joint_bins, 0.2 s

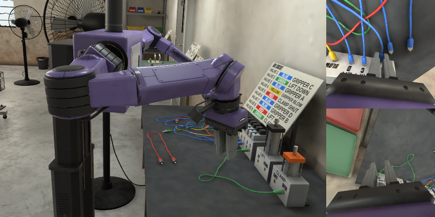R joints 144 91 41 122 -55 -100 18, 427 -360 213, 14 14 -98, -70 72 0, 23. L joints 151 80 -3 95 -78 -48 32, 466 546 45, 29 5 -95, -16 99 1, 11. Torso joints 827. Base. Camera 305 -1079 541, -6 95 -30, 100 8 5

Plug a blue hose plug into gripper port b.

128 128 128 128 127 128 128 63 120 116 125 128 134 141 126 1 129 128 128 128
